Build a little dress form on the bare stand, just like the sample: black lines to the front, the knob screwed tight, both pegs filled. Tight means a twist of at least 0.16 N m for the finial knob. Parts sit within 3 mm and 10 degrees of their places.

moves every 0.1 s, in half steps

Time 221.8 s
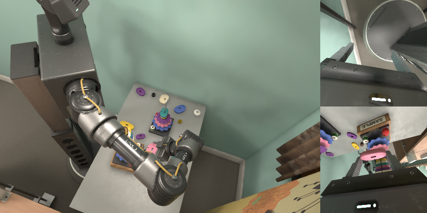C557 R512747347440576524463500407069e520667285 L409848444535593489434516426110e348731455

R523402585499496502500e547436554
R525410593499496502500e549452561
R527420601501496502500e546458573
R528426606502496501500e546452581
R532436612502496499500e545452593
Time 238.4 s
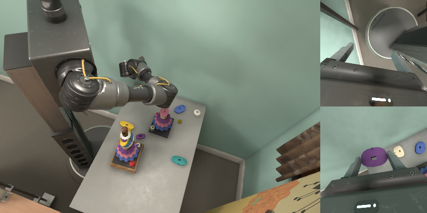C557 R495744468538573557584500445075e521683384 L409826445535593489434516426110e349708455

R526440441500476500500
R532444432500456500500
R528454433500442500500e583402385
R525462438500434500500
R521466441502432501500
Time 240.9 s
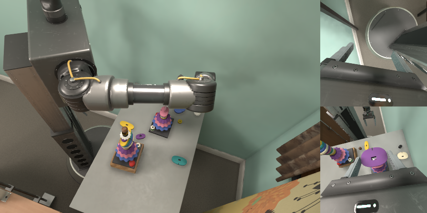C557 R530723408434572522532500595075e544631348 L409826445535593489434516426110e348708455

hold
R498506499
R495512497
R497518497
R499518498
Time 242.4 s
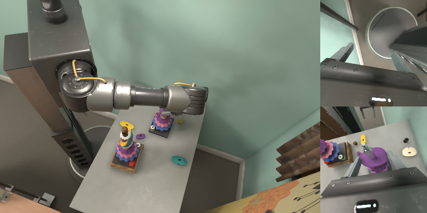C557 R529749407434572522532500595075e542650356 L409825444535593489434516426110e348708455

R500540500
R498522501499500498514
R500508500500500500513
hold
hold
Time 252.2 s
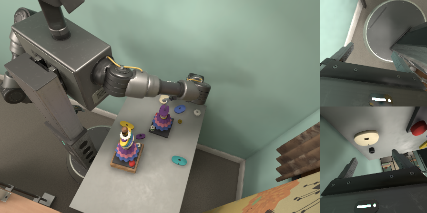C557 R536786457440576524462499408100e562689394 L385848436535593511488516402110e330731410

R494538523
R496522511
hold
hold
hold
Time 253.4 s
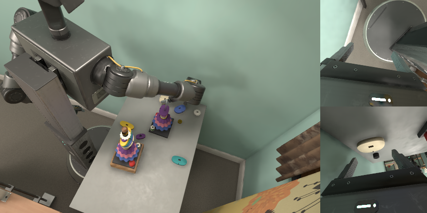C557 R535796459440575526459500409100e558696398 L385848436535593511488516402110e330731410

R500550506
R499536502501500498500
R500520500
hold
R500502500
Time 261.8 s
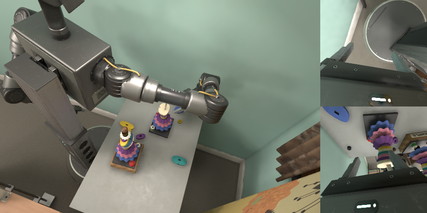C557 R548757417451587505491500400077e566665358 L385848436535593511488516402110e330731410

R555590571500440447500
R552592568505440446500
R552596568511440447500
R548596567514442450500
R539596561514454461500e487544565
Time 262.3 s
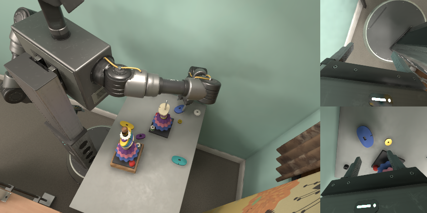C557 R560779434491600496541500409075e567673385 L385848436535593511488516402110e330731410

R527586548510468474503e485542554
R517566530507484486500e487538536
R507544515505494493497e491526520
R502524505
hold
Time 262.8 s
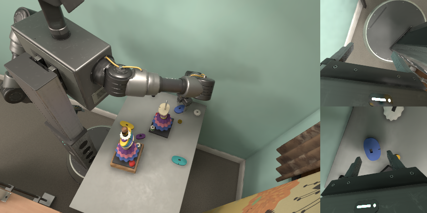C557 R564791439500600500549500413074e564680394 L385848436535593511488516402110e330731410

hold
hold
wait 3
R500510500
R497524501
R497544503500498500500
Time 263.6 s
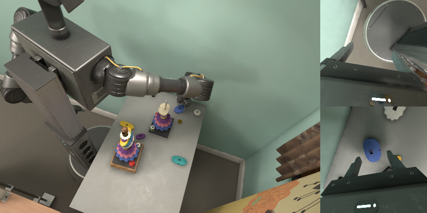C557 R563795439500600500550500413074e564682394 L385848436535593511488516402110e330731410

R498556506
R499550504
R499534502500500500500
R500518500
hold
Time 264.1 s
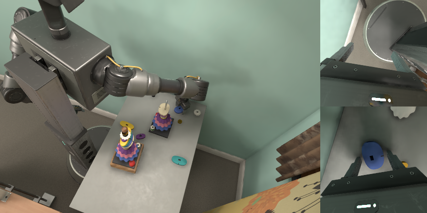C557 R563804440500600500550500414074e561689398 L385848436535593511488516402110e330731410

R500502500
hold
R500500500500500500479
hold
hold
R500500500
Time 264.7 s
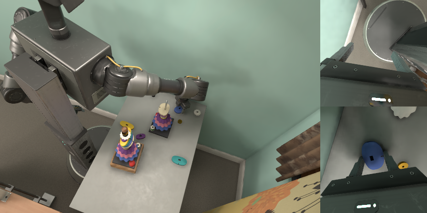C557 R563804440500600500550500414055e561689398 L385848436535593511488516402110e330731410

R500500500500500500496
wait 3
R500486500
R499468496
R498442476500502500500
R497426450500508500500
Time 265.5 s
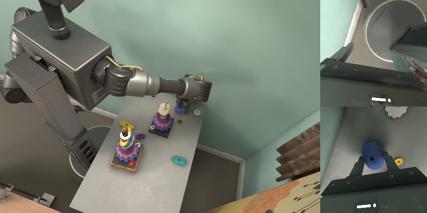C557 R563796437500600500549500413055e563685395 L385848436535593511488516402110e330731410

R495430420500526500500
R491446403499546502500
R489464402499560502500
R488476415499564502500e502478418
R488482421497566501500
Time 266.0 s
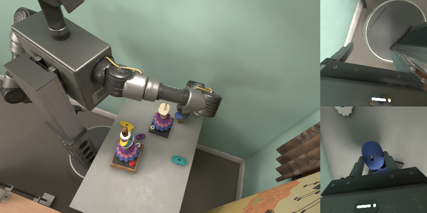C557 R561785415500600500508500400055e566676371 L385848436535593511488516402110e330731410

R485484424500566500500
R483486424500566500500
R480490420500566500500
R479492424500566500500
R476492425500566500500
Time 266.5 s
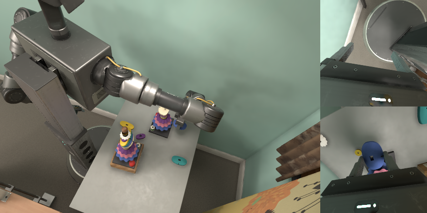C557 R556783396500600500453500412055e564673352 L385848436535593511488516402110e330731410

R474494426500566500500
R469496427499566502500
R465498428499566502500
R461500431500566500500
R456506435500566500500
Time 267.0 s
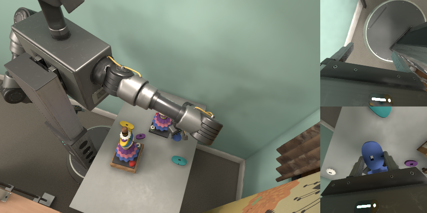C557 R548782379500600500413500451055e558669337 L385848436535593511488516402110e330731410

R448510438500566500500
R436518441500566500500
R427530444500562500500
R421556448500544500500
R427578456500526500500e508552531
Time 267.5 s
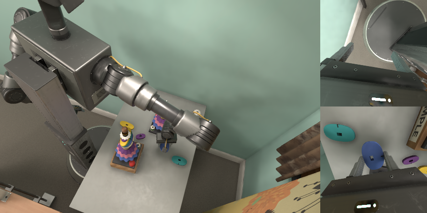C557 R531791365500600500400500497055e555670331 L385848436535593511488516402110e330731410

R451584471
R481570489
R496546499
R500524500500500500514
R500508500500500500513
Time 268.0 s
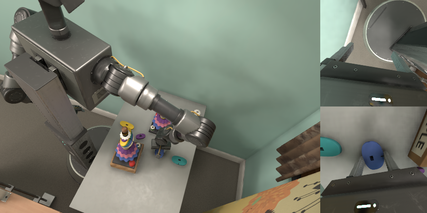C557 R527804362500600500400500500060e557681339 L385848436535593511488516402110e330731410

hold
hold
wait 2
R499486502
R499472502
R504446506
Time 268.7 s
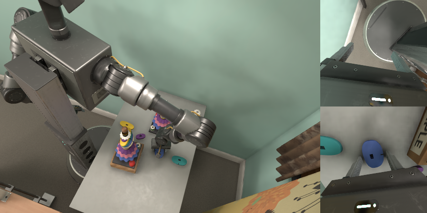C557 R527801363500600500400500500068e557679338 L385848436535593511488516402110e330731410

R512426515500500500505
R534420542
R553428566500500500507
R569442585
R575454591498500499503
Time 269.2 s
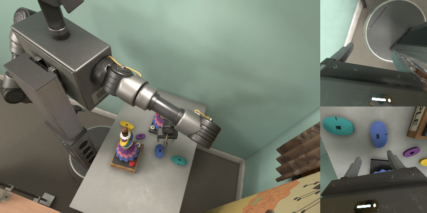C557 R536784374500600500400500500075e557669334 L385848436535593511488516402110e330731410

R580468597
R579478599
R571496590
R560510575
R540522549500500500500
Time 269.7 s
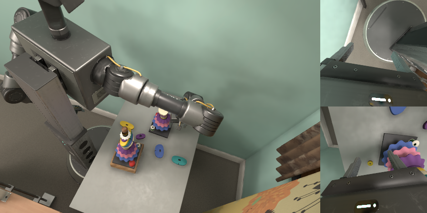C557 R554781396500600499400500500078e563672349 L385848436535593511488516402110e330731410

R521524525
R506518506
hold
hold
hold
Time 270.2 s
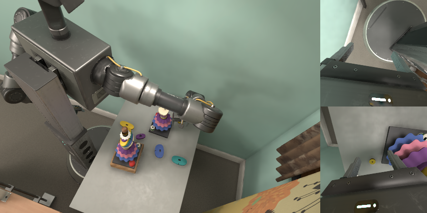C557 R557784399500600500400500500078e563675352 L385848436535593511488516402110e330731410

hold
hold
B500500494
B500500482
B500500467
R499500497 L500500500 B500500454
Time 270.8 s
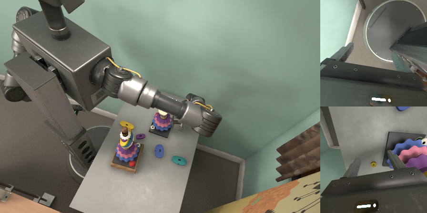C557 R556784394500600500400500503078e561675345 L386848437535593510485516402110e330731413

R499500496 B500500443
R499500496500502500500 B500500435
B500500428
B500500422
B500500421
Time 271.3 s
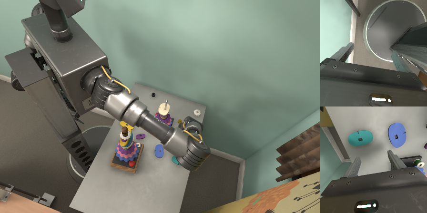C557 R551784361500600500404500526078e543675311 L395848441537593502463516408110e335731432

B500500422
B500500425
B500500431
B500500438
B500500448
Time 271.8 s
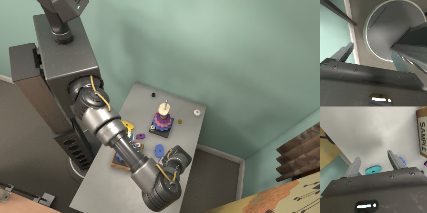C557 R533784323500600500415500553078e515675280 L406848444536593492439516423110e346731451

B500500459
B500500473
R501500504 B500500486
R503500503500498500500
R503498503
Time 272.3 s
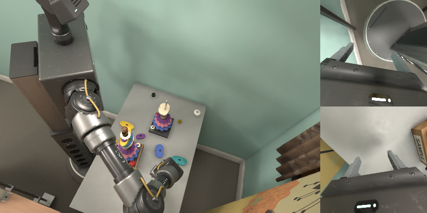C557 R525784313500600500420500560078e503675271 L410848444535593488432516429110e350731457

hold
hold
hold
R501488498
R507474494500496500500
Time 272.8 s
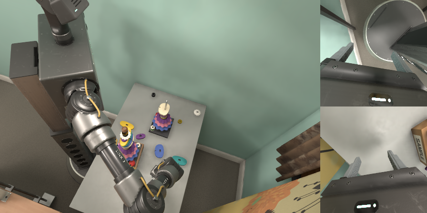C557 R526784313500600500420500560078e503674271 L410848444535593488432516428110e350731457

R519464488496476501500
R529466485491454505500
R530480502487434506500
R523494520485424506500
R514502531482420503500
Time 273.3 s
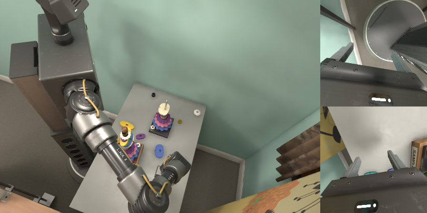C557 R532777312498600492403500522078e508673275 L410848444535593488432516428110e350731457

R508504533482420501503e547512547
R503504532483418499500e540512544
R505504532484418496500e535510540
R503506532486420494497
R506506534485420492495
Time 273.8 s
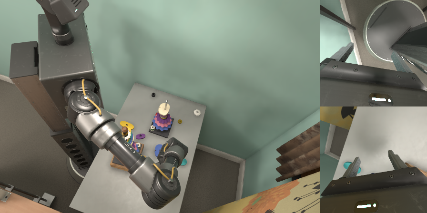C557 R533778320510598481411500454081e517676284 L410848444535593488432516428110e350731457

R504506534486420489500
R503506537488420487500
R503506537490418486500
R503506539494420485500e482508482
R501506537495422485500e469504467
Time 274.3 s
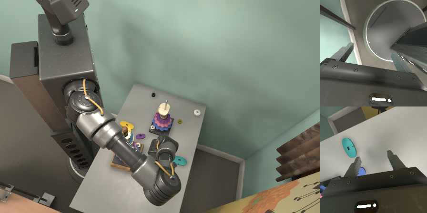C557 R534780329533593486461500408076e518680286 L410848445535593488432516428110e350731457

R499504538497426484503
R499504538500428485500
R499504538502430485500
R501502537504428484495
R499502540506426484500
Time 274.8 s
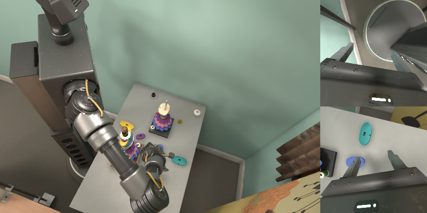C557 R534782339545589509522499402079e507681276 L410848444535593488432516428110e350731457

R498502542510420485500
R495504545512418484500e480496483
R492504544514418485500
R490504545515418487500
R488506543516418491500
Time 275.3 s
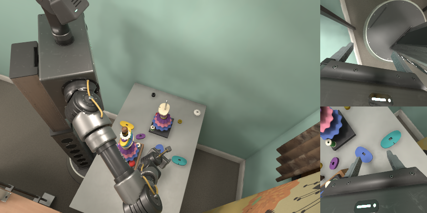C557 R532783350536581546579500439074e503681272 L410848444535593488432516428110e350731457

R485508546517418493500
R481512547517422495500
R480518554516430497500e545514545
R484524551512448499500
R489528539506470500500
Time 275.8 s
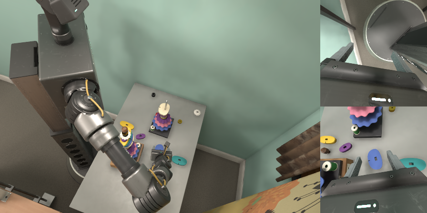C557 R528786360506573568600500492074e511684280 L410848444535593488432516428110e350731457

R494524521
R496512507
hold
hold
hold
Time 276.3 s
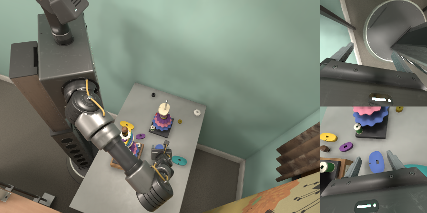C557 R527790364500572570600500500074e512687284 L410848444535593488432516428110e350731457

hold
hold
hold
R499510498
R499524498
R501544498
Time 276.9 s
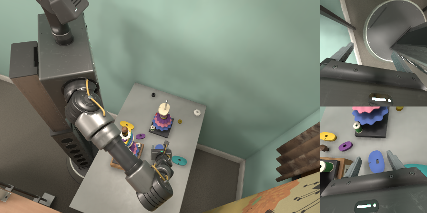C557 R527792364500572570600500500074e512688284 L410848444535593488432516428110e350731457

R501556498
R499552498
R499536498
R502518499
R500508500
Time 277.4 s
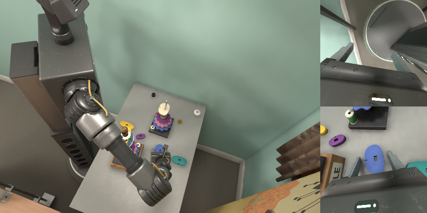C557 R527802364500572570600500500074e513695289 L410848444535593488432516428110e350731457

hold
hold
R500500500499500498479
hold
hold
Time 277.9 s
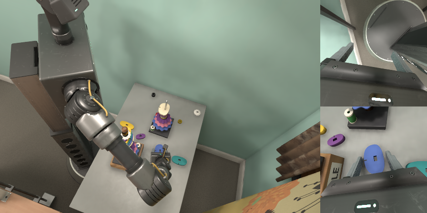C557 R527802364501572570600499500060e512696289 L410848444535593488432516428110e350731457

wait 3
R500500500500500500496
hold
hold
R498486501
R500466500
R502432501
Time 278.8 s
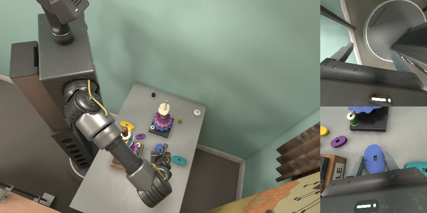C557 R527798364501572569600499499055e512694287 L410848444535593488432516428110e350731457

R506402505500502500500
R509378508501504502500e495418456
R514366512501508502500
R521364521501510502500
R529364527500514500500
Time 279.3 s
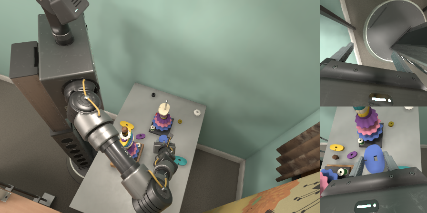C557 R530767367505572569600500493055e510675277 L410848444535593488432516428110e350731457

R533368534500516500500
R537370541500516500500
R540374551500516500500e517446508
R540378559500516500500
R531384570500516500500
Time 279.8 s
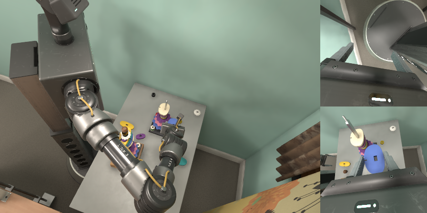C557 R539739376514572568598499480055e511662275 L410848444535593488432516428110e350731457

R519390580500516500500
R492406592500514500500
R465428600500512500500e569456584
R444468600500508500500e571468598
R441502589500506500500
